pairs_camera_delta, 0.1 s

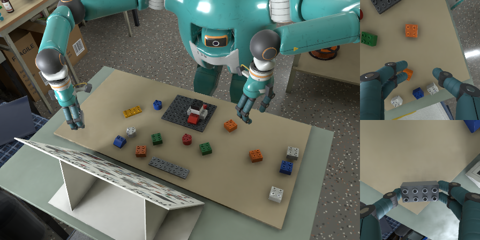R -346 -9 1007, 8 66 74, 25 71 -66, 59, tips 0 -38 145, 12 38 146, -12 38 147. L 220 -22 875, 8 66 75, 84 -45 31, 44, tips 0 31 146, 12 -30 147, -12 -30 147. Base. Camera 784, -8 -66 -75

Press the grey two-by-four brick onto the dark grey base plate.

R: position x=+33 y=-8 z=+2 rotation rx=+0.7 ry=+3.0 rz=+3.3 grip=-15 thumb thumb_x=+0 thumb_y=+12 thumb_z=-2 index index_x=+0 index_y=-10 index_z=-1 middle middle_x=+0 middle_y=-10 middle_z=-1 | L: position x=+0 y=+0 z=+0 grip=+1 thumb thumb_x=+0 thumb_y=+0 thumb_z=+0 index index_x=+0 index_y=+0 index_z=+0 middle middle_x=+0 middle_y=+0 middle_z=+0 | base forward=+0 left=+0 turn_left=+0.0
